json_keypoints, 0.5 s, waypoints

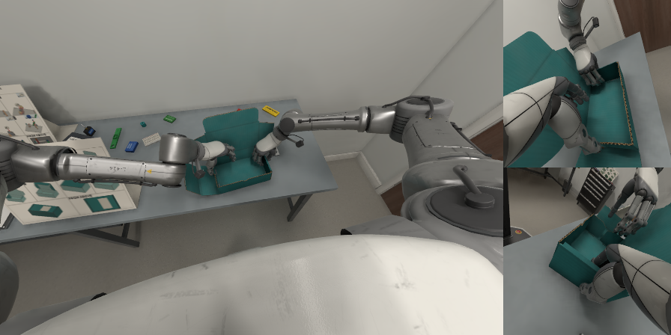R 538 -177 29, 0 0 -100, -11 99 0, 3, tips 18 44 132, 24 64 135, 7 64 135, -11 64 130. L 505 11 113, 4 -3 -100, -51 86 -4, 85, tips 10 0 134, 25 -101 136, 6 -103 135, -11 -101 131. Base. Head -13 58. Camera 123 -17 682, 52 -12 -85, -23 -97 0
{"right": {"points": [538.8, -176.9, 148.9, 539.6, -188.3, 28.9, 537.0, -165.0, 28.9], "thumb": [17.7, 44.1, 132.0], "index": [23.5, 63.8, 134.9], "middle": [7.1, 63.7, 135.0], "ring": [-11.0, 63.9, 129.9]}, "left": {"points": [500.5, 13.9, 233.0, 478.5, 56.2, 110.9, 532.3, -34.4, 115.4], "thumb": [10.3, 0.0, 134.1], "index": [24.7, -100.5, 135.7], "middle": [6.3, -102.9, 135.4], "ring": [-11.2, -101.3, 131.3]}, "base": [0.0, 0.0, 0.000], "head": [-0.234, 1.008]}

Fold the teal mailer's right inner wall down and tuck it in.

{"right": {"points": [539.0, -177.1, 148.7, 539.7, -186.8, 28.7, 537.5, -166.9, 28.8], "thumb": [8.7, 68.5, 120.1], "index": [22.0, 45.3, 127.2], "middle": [6.0, 55.7, 130.9], "ring": [-11.0, 62.7, 129.4]}, "left": {"points": [478.4, -23.4, 237.2, 461.2, -3.0, 113.8, 519.9, -54.1, 122.0], "thumb": [13.3, -16.0, 134.1], "index": [24.7, -88.2, 135.8], "middle": [6.3, -89.0, 135.4], "ring": [-11.2, -89.5, 131.2]}}
